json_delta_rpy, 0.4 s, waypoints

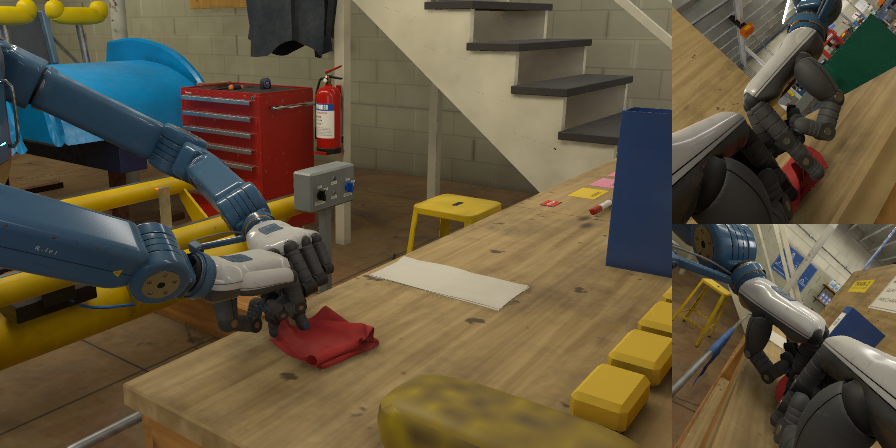R 691 -354 876, 32 26 -91, 72 56 42, 0, tips 30 62 114, 24 68 177, 9 62 105, -14 57 94, -31 55 85. L 738 -326 878, 36 -47 -81, -21 80 -56, 0, tips 30 -63 114, 24 -70 177, 9 -62 106, -14 -57 94, -32 -55 85. Camera 681 -1381 1345, 10 96 -28, 99 -11 -1

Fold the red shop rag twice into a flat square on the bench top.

{"right": {"position": {"x": -0.2, "y": 0.2, "z": -3.9}, "rotation": {"roll": -0.1, "pitch": 0.2, "yaw": 0.0}, "thumb": {"thumb_x": 0.0, "thumb_y": 0.1, "thumb_z": 0.0}, "index": {"index_x": 0.0, "index_y": -0.1, "index_z": 0.0}, "middle": {"middle_x": 0.3, "middle_y": -0.1, "middle_z": 0.8}, "ring": {"ring_x": -0.2, "ring_y": 0.2, "ring_z": 0.4}, "little": {"little_x": 0.1, "little_y": 0.0, "little_z": -0.1}}, "left": {"position": {"x": 7.4, "y": 9.4, "z": 11.1}, "thumb": {"thumb_x": 0.0, "thumb_y": -0.1, "thumb_z": -0.3}, "index": {"index_x": -0.5, "index_y": -3.1, "index_z": 1.0}, "middle": {"middle_x": 0.0, "middle_y": 0.0, "middle_z": -0.1}, "ring": {"ring_x": 0.0, "ring_y": 0.0, "ring_z": -0.1}, "little": {"little_x": 0.1, "little_y": 0.0, "little_z": -0.1}}}
